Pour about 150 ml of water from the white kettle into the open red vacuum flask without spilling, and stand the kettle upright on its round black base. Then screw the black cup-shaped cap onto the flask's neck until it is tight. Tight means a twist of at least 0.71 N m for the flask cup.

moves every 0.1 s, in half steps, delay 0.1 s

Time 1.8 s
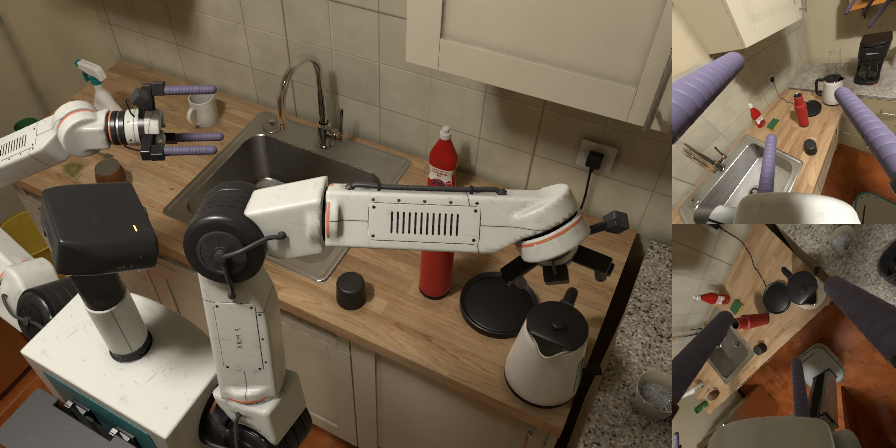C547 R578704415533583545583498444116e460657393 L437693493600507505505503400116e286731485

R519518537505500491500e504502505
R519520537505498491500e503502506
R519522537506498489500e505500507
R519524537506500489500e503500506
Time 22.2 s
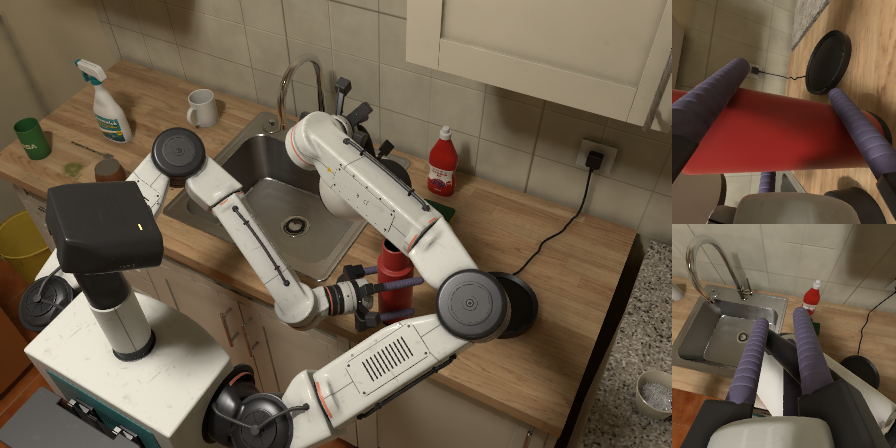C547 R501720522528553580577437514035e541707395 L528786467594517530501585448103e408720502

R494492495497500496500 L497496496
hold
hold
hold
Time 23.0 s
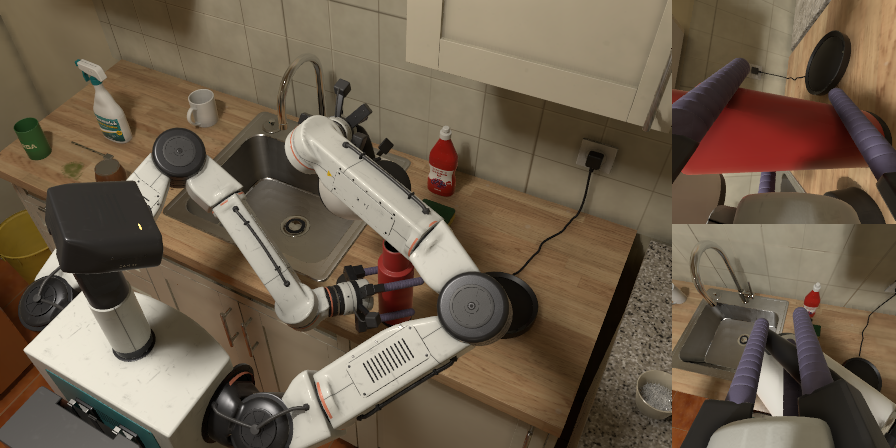C547 R501719521528549583577437511035e543708392 L528786466594517530501585448103e408721502

R503472481509500505500
R503474481509500505500
R501474480510500503500
R501476480512500504500
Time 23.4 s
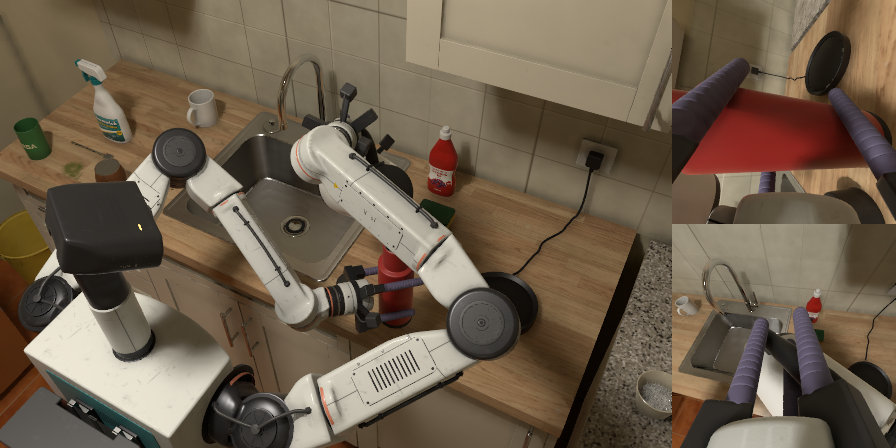C547 R502714517526542587580440505035e545711387 L528786466594517530501585448103e408721502

R501480480509500505500
R503482481507500504500
R501480485505500503500
R499482488505500503500
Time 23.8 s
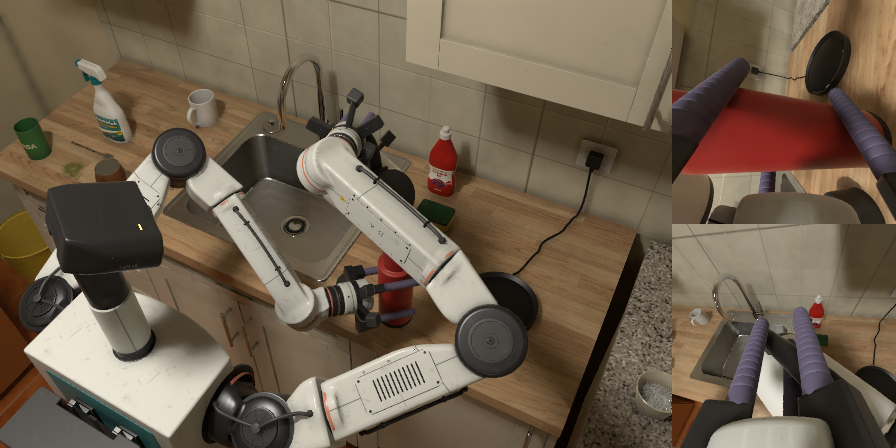C547 R504711514524535590582443500035e548714382 L528786466594517530501585448103e408721502

R498482490506500501500
R498484490504500500500
hold
R494490495500500500500
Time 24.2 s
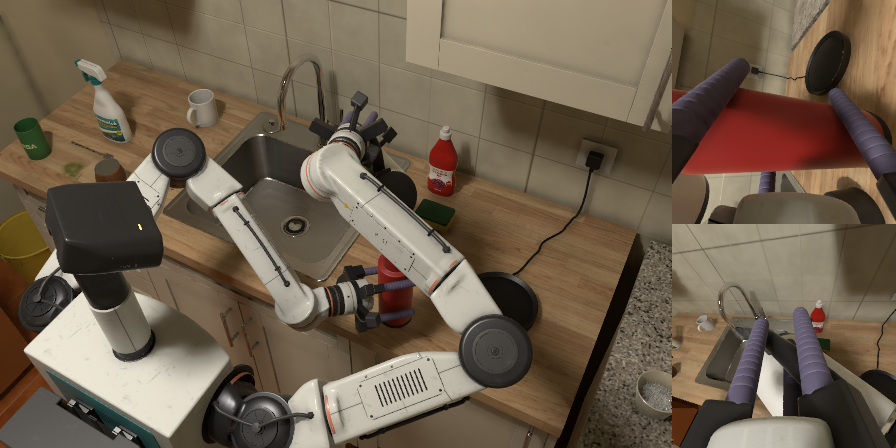C547 R505709513524532592583444498035e548715380 L528786466594517530501585448103e408721502

hold
hold
R495492497500500500500
hold
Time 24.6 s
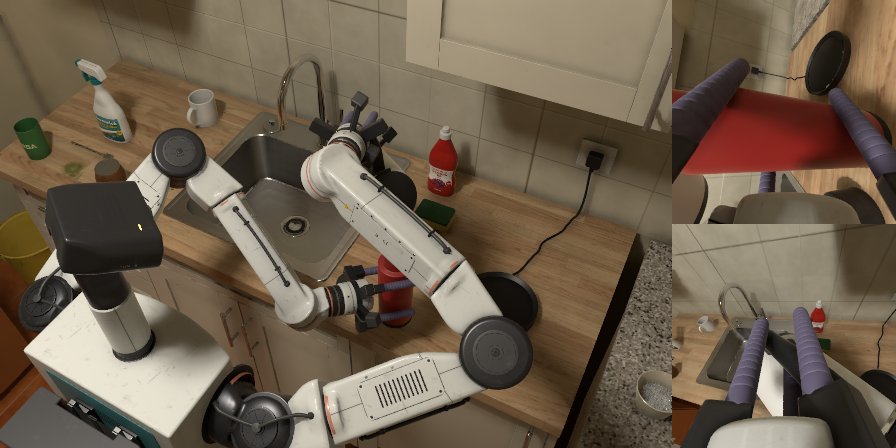C547 R505709513524531592583444498035e548716380 L528786466594517530501585448103e408721502

hold
hold
hold
hold
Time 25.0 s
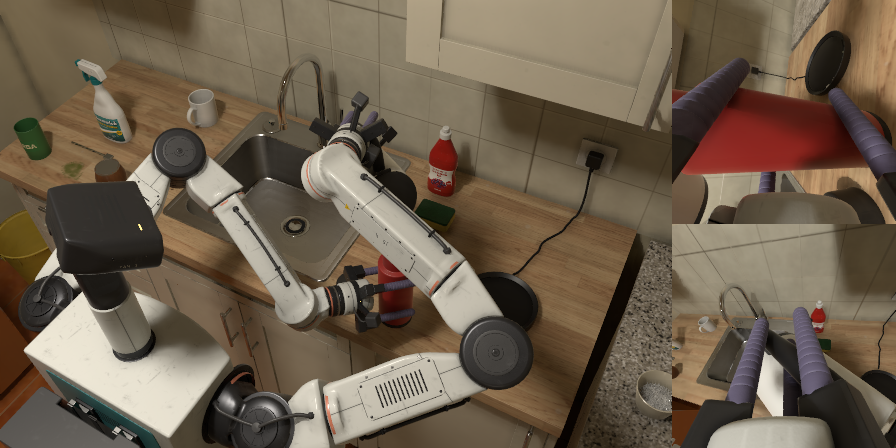C547 R505709513524531592583444498035e548716380 L528786466594517530501585448103e408721502

hold
hold
hold
hold
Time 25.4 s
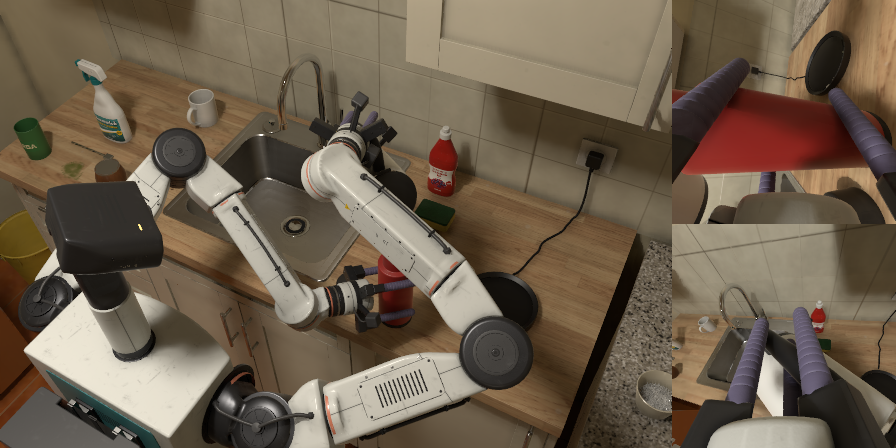C547 R505709513524531592583444497035e548716380 L528786466594517530501585448103e408721502

hold
hold
hold
hold
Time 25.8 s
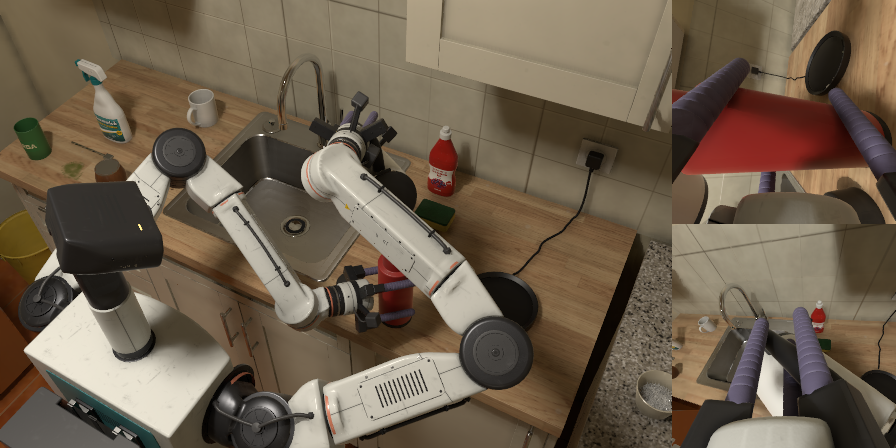C547 R505709513524531592583444498035e548716380 L528786466594517530501585448103e408721502

hold
R495490493501500503500
R496486491
R498484490504500502500
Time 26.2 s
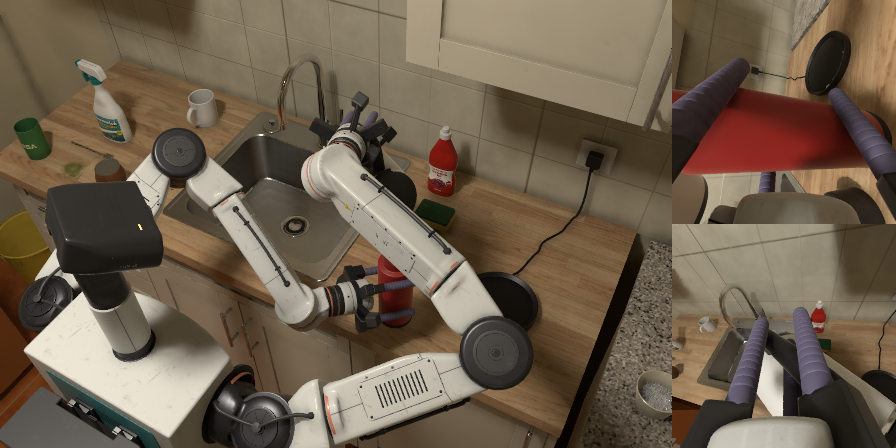C547 R505709512523531592584446497035e549716380 L528786466594517530501585448103e408721502

R499482488505500503500
R498484487505500503500
R498482487505500503500
R498482487505500503500
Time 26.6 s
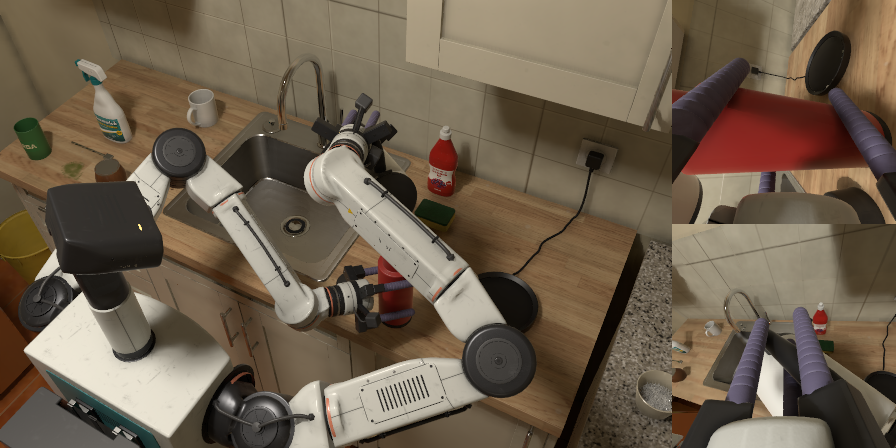C547 R506707510522527594585447495035e549718377 L528786466594517530501585448103e408721502

R498482487505500503500
R498482487506500501500
R497484489504500500500
R498486490504500502500
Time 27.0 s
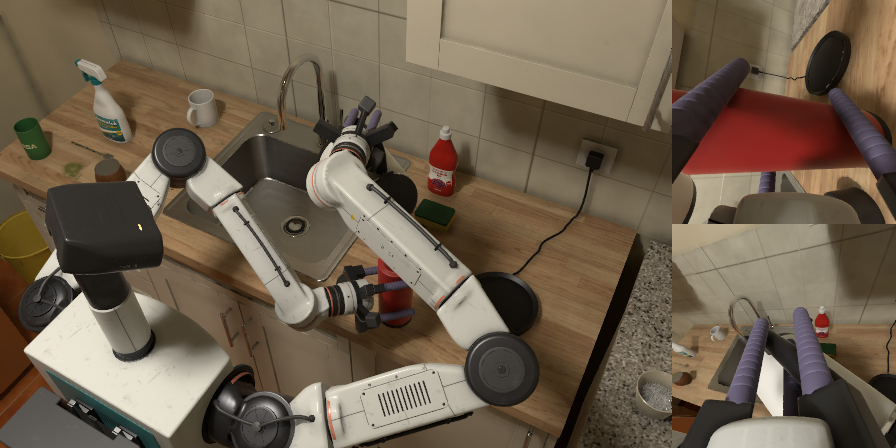C547 R506705508522523595586449493035e550719375 L528786466594517530501585448103e408721502

R497486492504500502500
R497488494504500502500
R495488493
hold
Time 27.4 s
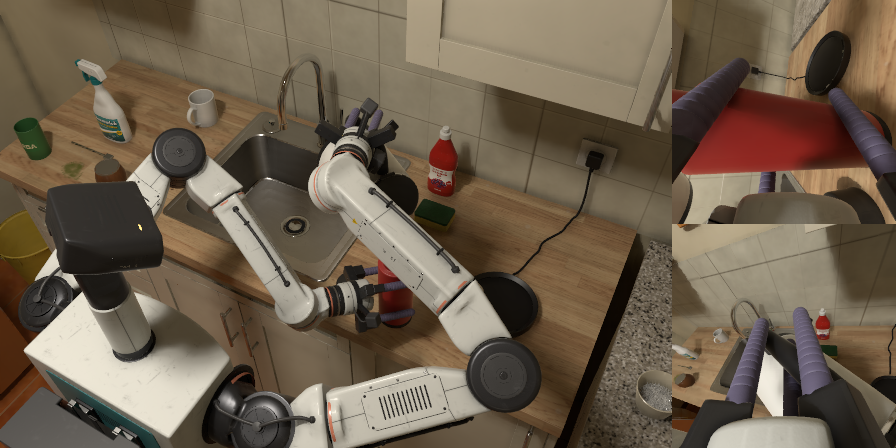C547 R507703507522521595586451491035e550720373 L528786466594517530501585448103e408721502

hold
R495492497502500501500
hold
hold
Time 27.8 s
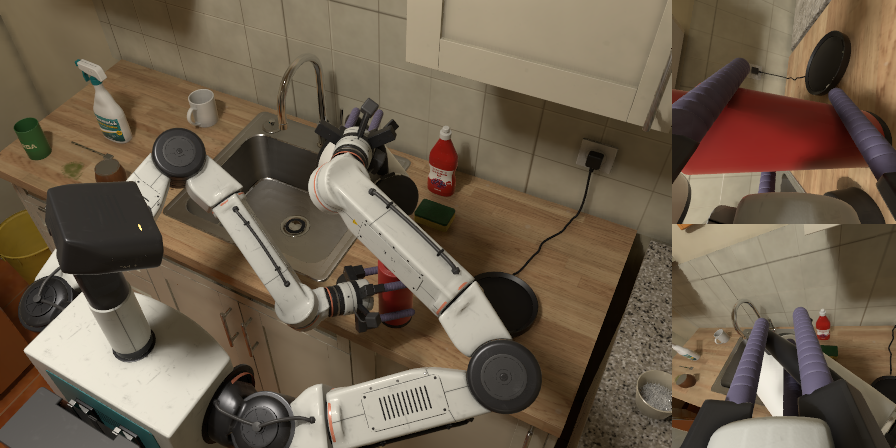C547 R507703507522521595587451491035e550720373 L528786466594517530501585448103e408721502

hold
hold
R494492499
hold
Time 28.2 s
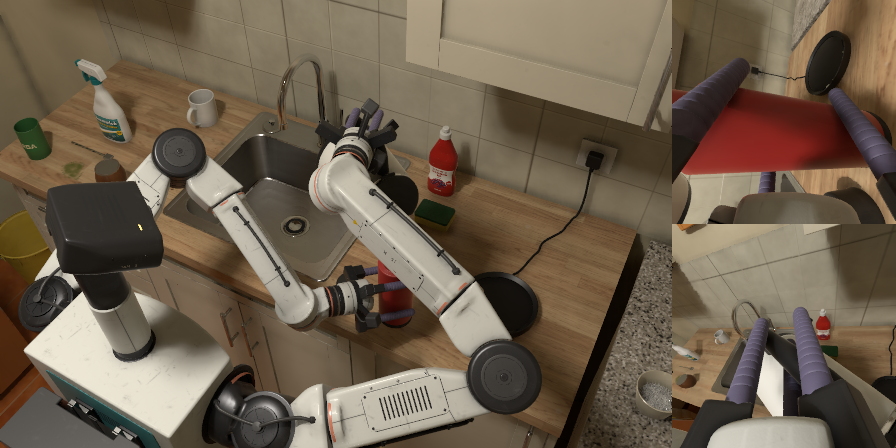C547 R507703507522521595587451491035e550720373 L528786466594517530501585448103e408721502

hold
hold
hold
R497490494502500501500
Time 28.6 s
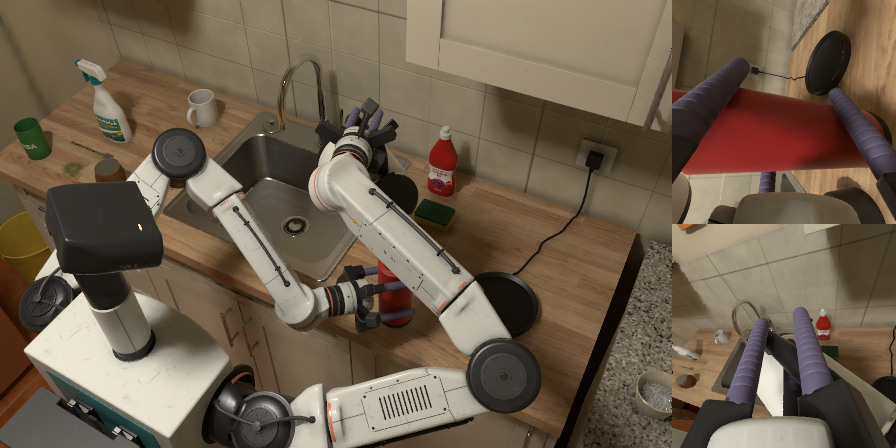C547 R507703508522521595587451491035e550720373 L528786466594517530501585448103e408721502

R497488492504500502500
R497488492504500502500
R497488489504500502500
R497488489504500502500
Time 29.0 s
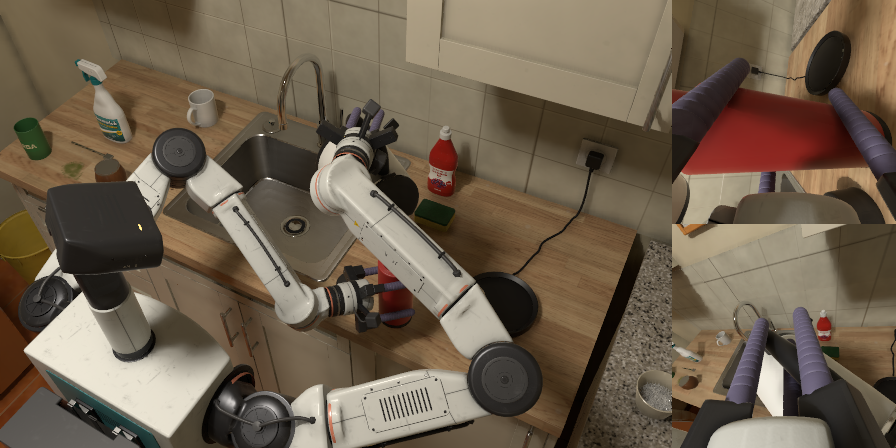C547 R507703507521519596587452490035e551721372 L528786466594517530501585448103e408721502

R497488492
R496490495502500501500
hold
hold
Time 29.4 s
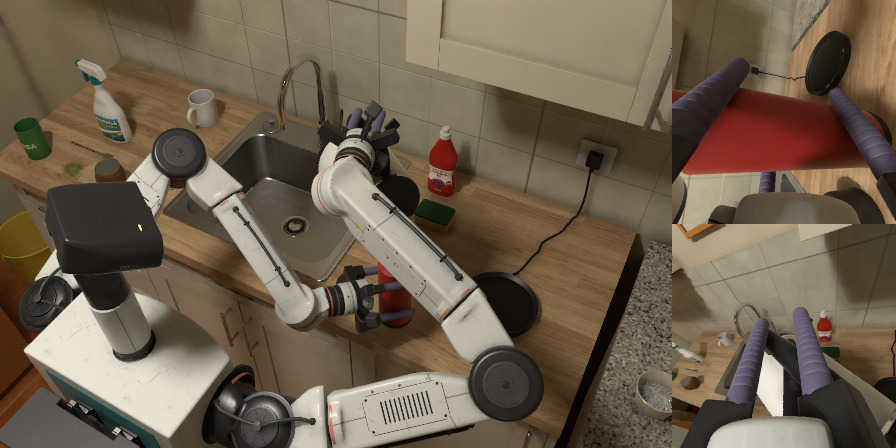C547 R508702506521518596587453490035e551721371 L528786466594517530501585448103e408721502

hold
hold
hold
hold
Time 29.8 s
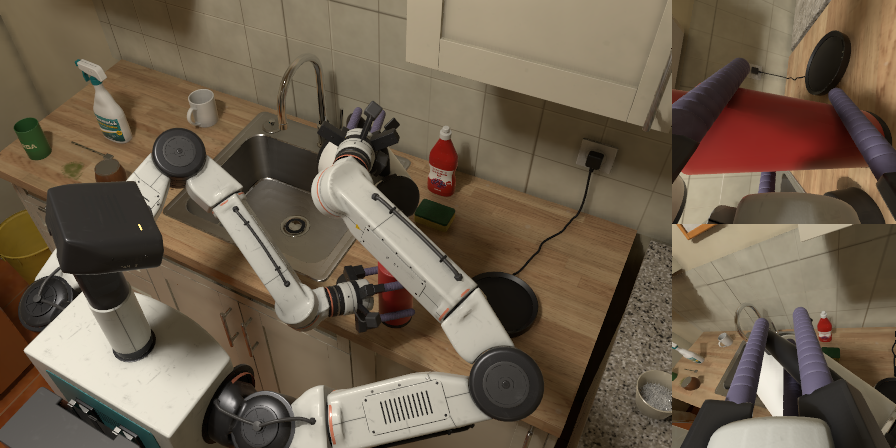C547 R508702506521518596587452490035e551721371 L528786466594517530501585448103e408721502

hold
R495492497503500499500
hold
hold
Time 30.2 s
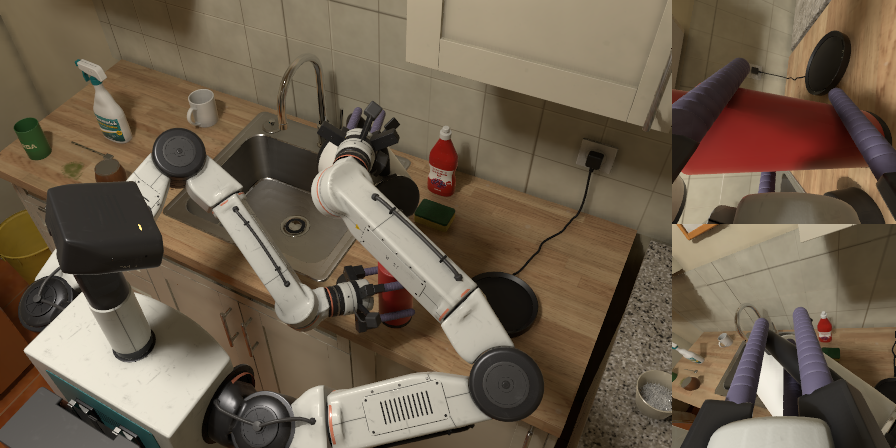C547 R508702506521517596587452489035e551721371 L528786466594517530501585448103e408721502

R494494499498500499500
R492496503496500498500
R489502508494500499500
R487506511493500496500
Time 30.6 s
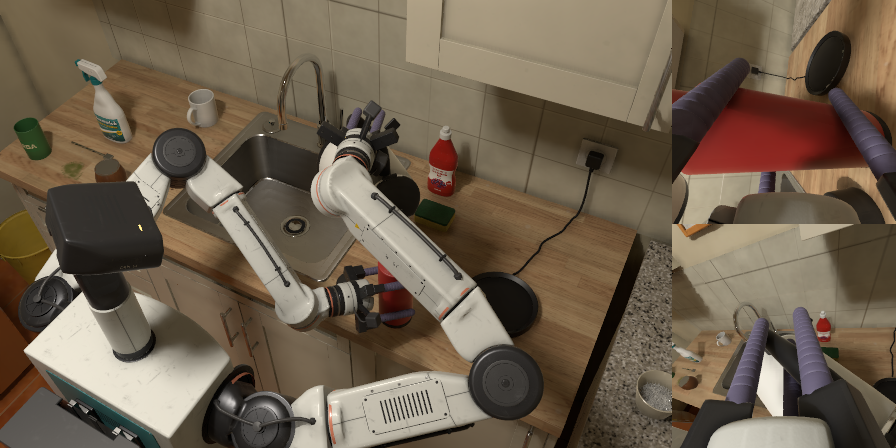C547 R507703506522520596587451491035e550720373 L528786466594517530502585448103e408721502

R485510515491500495500
R485514517487500495500
R485516517487500495500
R484518518486500493500
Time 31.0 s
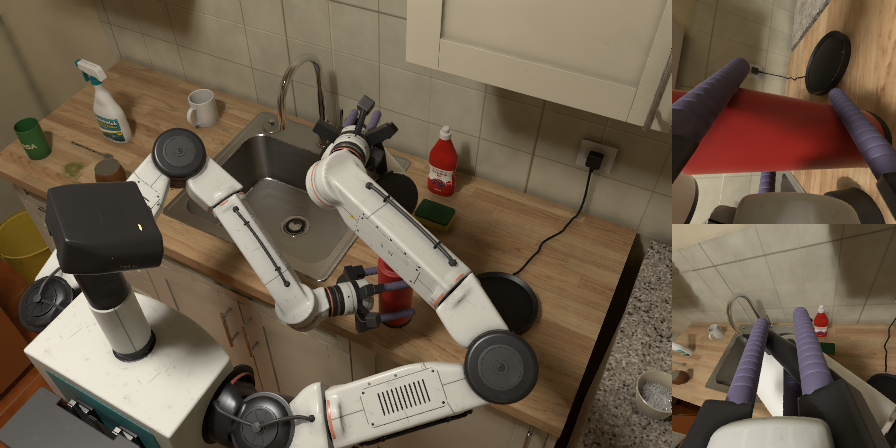C547 R505707511522528593584447496035e549716378 L528787466594517530502585448103e408721502

R484522521484500492500
R483526520481500493500
R483532520479500493500
R484530518480500492500e488490541
